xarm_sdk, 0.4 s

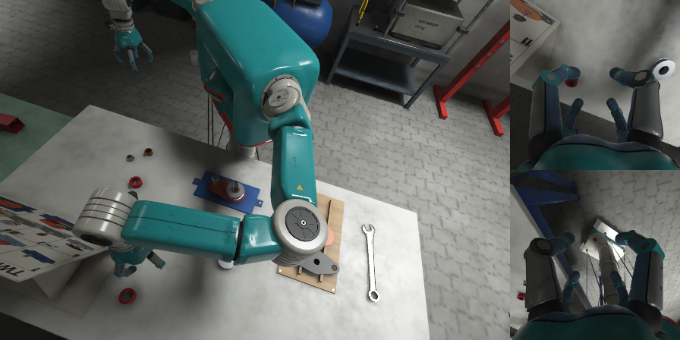R 334 -301 133, 0 0 -100, -98 21 0, 77, tips 0 -45 123, 45 0 123, 0 45 123, -45 0 123. L 455 422 135, -1 -1 -100, -84 -54 1, 59, tips 0 36 123, 36 0 123, 0 -36 123, -36 0 123. Base. Camera 362 624 703, -34 -46 -82, -89 44 13
right.set_servo_cartesian([333.9, -301.0, 133.2, -179.9, 0.3, -102.2])
right.set_gripper_position(518)
right.move_thumb(0.0, -45.3, 123.3)
right.move_index(45.0, 0.0, 122.6)
right.move_middle(0.0, 44.9, 122.7)
right.move_ring(-45.3, 0.0, 123.4)
left.set_servo_cartesian([455.1, 421.7, 135.1, 179.5, -0.2, -57.1])
left.set_gripper_position(398)
left.move_thumb(0.0, 36.1, 122.9)
left.move_index(36.3, 0.0, 122.8)
left.move_middle(0.0, -36.3, 123.0)
left.move_ring(-36.1, 0.0, 123.2)
base.move(0.0, 0.0, 0.0)

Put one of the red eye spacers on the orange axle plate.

right.set_servo_cartesian([333.9, -301.0, 133.2, -180.0, 0.3, -102.2])
right.move_index(45.3, 0.0, 122.7)
right.move_middle(0.0, 45.3, 122.7)
right.move_ring(-45.2, 0.0, 123.5)
left.set_servo_cartesian([528.9, 455.6, 105.6, 179.9, -0.1, -57.1])
left.set_gripper_position(397)
left.move_thumb(0.0, 36.2, 122.9)
left.move_index(36.4, 0.0, 122.7)
left.move_middle(0.0, -36.4, 122.9)
left.move_ring(-36.3, 0.0, 123.1)
base.move(-0.2, 0.0, 0.0)
